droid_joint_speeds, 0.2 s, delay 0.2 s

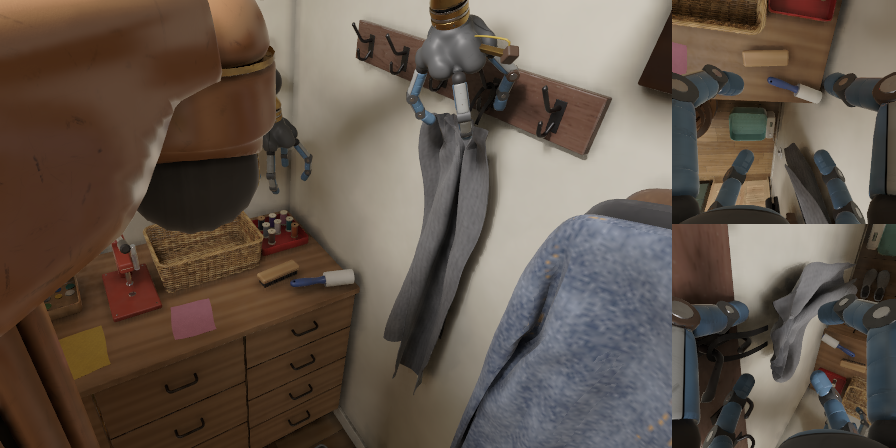R joints -35 102 69 123 91 81 -7, 592 -522 756, 36 -33 -87, -2 93 -36, 106, tips 0 -64 179, 61 0 179, 0 62 179, -68 0 178. L joints 8 84 -97 64 -96 71 64, 836 -78 413, 14 -10 -98, 98 13 13, 119, tips 0 70 179, 69 0 179, 0 -69 179, -70 0 179. Torso joints 654. Camera -246 -443 1002, 82 14 -55, 22 -97 9

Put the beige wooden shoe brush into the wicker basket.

[-0.11, 0.10, -0.40, 0.16, -0.33, 0.22, -0.06, 0.33, 0.000, 0.000, 0.000, 0.000, 0.000, 0.000, 0.000, 0.000, 0.000, 0.000, 0.000, 0.000, 0.00, 0.00, 0.00, 0.00, 0.00, 0.00, 0.00, 0.39, 0.000, 0.000, 0.000, 0.000, 0.000, 0.000, 0.000, 0.000, 0.000, 0.000, 0.000, 0.000, 0.003]
